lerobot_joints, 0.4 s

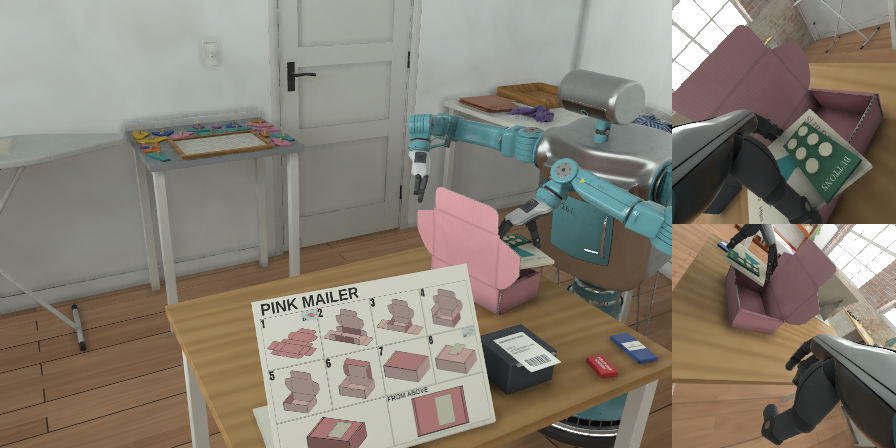R joints 101 82 -70 114 103 -67 -13, 499 -329 140, 0 0 -100, 70 71 0, 38, tips 16 10 114, 15 82 114, 6 44 74. L joints 106 30 -78 121 60 -87 70, 517 44 127, 2 -2 -100, -95 32 -2, 96, tips 16 18 121, 22 -107 123, 4 -107 125. Torso joints 148. Base. Camera 1690 903 801, -53 -74 -41, -82 58 1
{"right_j1.pos": 100.7, "right_j2.pos": 81.7, "right_j3.pos": -69.6, "right_j4.pos": 114.0, "right_j5.pos": 103.3, "right_j6.pos": -67.3, "right_j7.pos": -13.3, "right_grip.pos": 39, "right_thumb_x.pos": 15.6, "right_thumb_y.pos": 10.4, "right_thumb_z.pos": 113.8, "right_index_x.pos": 15.4, "right_index_y.pos": 82.4, "right_index_z.pos": 114.4, "right_middle_x.pos": 6.4, "right_middle_y.pos": 43.9, "right_middle_z.pos": 73.9, "left_j1.pos": 105.7, "left_j2.pos": 30.4, "left_j3.pos": -77.6, "left_j4.pos": 121.2, "left_j5.pos": 59.5, "left_j6.pos": -87.4, "left_j7.pos": 70.1, "left_grip.pos": 100, "left_thumb_x.pos": 15.7, "left_thumb_y.pos": 18.5, "left_thumb_z.pos": 120.6, "left_index_x.pos": 21.6, "left_index_y.pos": -107.4, "left_index_z.pos": 123.5, "left_middle_x.pos": 3.7, "left_middle_y.pos": -107.4, "left_middle_z.pos": 125.4, "t1.pos": 148.2, "forward.pos": 0.0, "left.pos": 0.0, "turn_left.pos": 0.0}

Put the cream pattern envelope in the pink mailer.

{"right_j1.pos": 100.6, "right_j2.pos": 81.7, "right_j3.pos": -69.6, "right_j4.pos": 113.9, "right_j5.pos": 103.3, "right_j6.pos": -67.3, "right_j7.pos": -13.5, "right_grip.pos": 39, "right_thumb_x.pos": 15.5, "right_thumb_y.pos": 10.3, "right_thumb_z.pos": 113.8, "right_index_x.pos": 15.4, "right_index_y.pos": 82.2, "right_index_z.pos": 114.3, "right_middle_x.pos": 6.4, "right_middle_y.pos": 43.9, "right_middle_z.pos": 74.0, "left_j1.pos": 105.9, "left_j2.pos": 26.7, "left_j3.pos": -78.5, "left_j4.pos": 118.0, "left_j5.pos": 57.9, "left_j6.pos": -89.6, "left_j7.pos": 73.7, "left_grip.pos": 100, "left_thumb_x.pos": 16.0, "left_thumb_y.pos": 5.1, "left_thumb_z.pos": 124.6, "left_index_x.pos": 21.0, "left_index_y.pos": -98.0, "left_index_z.pos": 126.0, "left_middle_x.pos": 3.7, "left_middle_y.pos": -101.8, "left_middle_z.pos": 126.4, "t1.pos": 148.3, "forward.pos": 0.0, "left.pos": 0.0, "turn_left.pos": 0.0}
